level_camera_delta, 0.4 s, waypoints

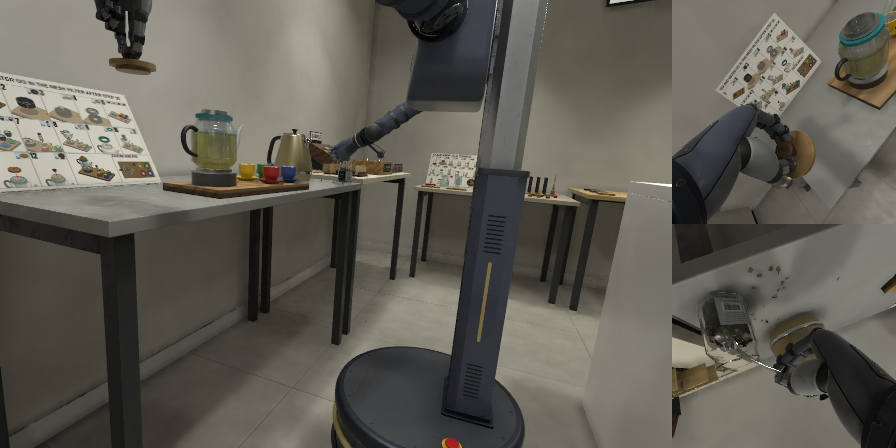R 1 5 1658, -47 5 88, -61 71 -36, 0, tips 14 42 125, 24 53 125, 6 55 125, -10 43 56, -22 42 51. L -370 -155 700, 0 100 0, 71 0 -70, 20, tips 15 -29 124, 24 -63 124, 7 -65 125, -10 -43 56, -22 -41 51. Base. Camera 931, 1 19 98, 100 -7 0

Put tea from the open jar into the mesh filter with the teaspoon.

R500500500t503516494i498494497m499491496r500500500l500500500 L500500500500500500485t501481494i499507498m500510496r500500500l500500500
